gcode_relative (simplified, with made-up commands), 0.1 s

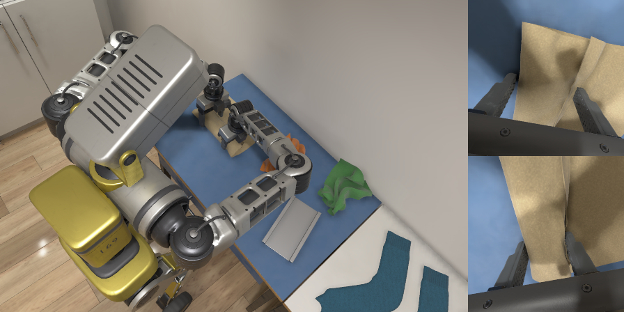R 459 12 818, 2 14 -99, 99 -14 0, 48. L 488 135 816, -5 -5 -100, 99 -14 -4, 78. Base. Camera -84 -361 1789, 45 28 -85, 67 -73 11

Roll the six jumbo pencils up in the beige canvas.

T1 G91 G1 X0.0 Y0.0 Z0.0 A0.0 B0.0 C0.0 S46.5
T2 G91 G1 X0.0 Y0.0 Z0.0 A0.0 B0.0 C0.0 S78.6
